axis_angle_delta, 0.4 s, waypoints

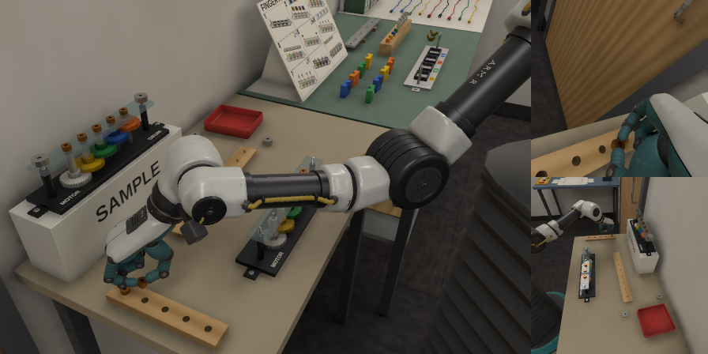R 656 -206 54, 0 0 -100, 100 -1 0, 3, tips 17 33 106, 18 59 108, 6 45 63, -10 43 56, -22 42 51. Base. Camera 605 302 608, -23 -77 -59, -96 28 0

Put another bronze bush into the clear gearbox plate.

position: -4.5 -1.9 4.6; rotation: 0.05 -0.10 -0.99 0.8; gripper: 0.0; thumb: 0.0 0.3 -0.1; index: 0.1 -0.6 -0.2; middle: 0.0 0.0 0.0; ring: 0.0 0.0 0.0; little: 0.0 0.0 0.0
base: 0.0 0.0 0.0
